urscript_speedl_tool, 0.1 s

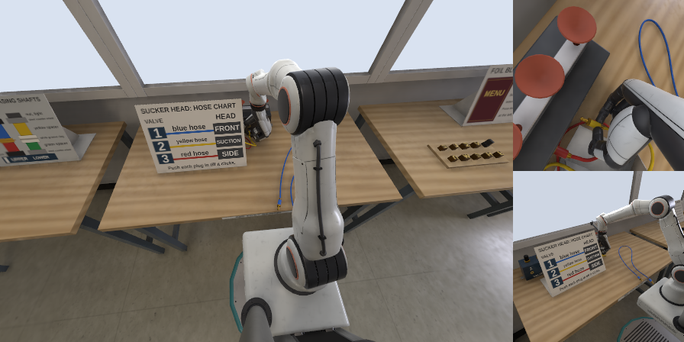R -43 639 648, -61 79 -3, 79 61 0, 0, tips 24 50 154, 26 78 156, 9 65 88, -15 61 79, -31 60 72. Base. Camera 1518, 0 83 56, 100 0 0

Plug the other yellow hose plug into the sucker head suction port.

speedl(in_tool([0.036, 0.007, -0.007, 0.08, 0.23, -0.11]), a=5)
rq_move(255)
set_thumb([0.000, 0.000, 0.000])
set_index([0.000, 0.000, 0.000])
set_middle([0.000, 0.000, 0.000])
set_ring([0.000, 0.000, 0.000])
set_little([0.000, 0.000, 0.000])
set_base([0.000, 0.000, 0.00])
